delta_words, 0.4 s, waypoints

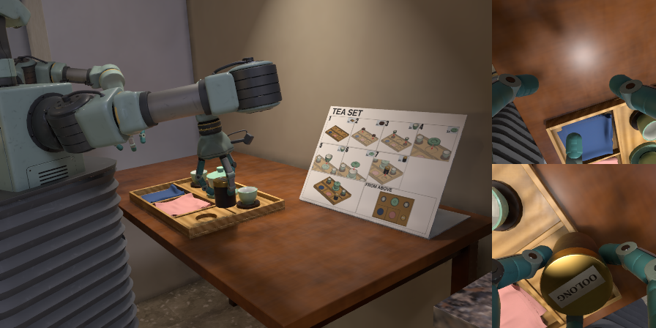R -82 337 1111, 13 99 0, -51 7 -86, 50, tips 0 -31 147, 30 17 147, -28 17 146. L -423 284 1532, 14 98 10, 64 -17 75, 75, tips 0 45 146, 39 -23 146, -39 -23 146. Base. Camera 442, -2 24 97, 100 7 0

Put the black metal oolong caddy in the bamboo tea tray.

R left 55 down 13 away 22 tipaway 0 close 15t500516495i479487492m518490492 L right 0 tipaway 0 open 1t500500500i500500500m499500500 B500500500
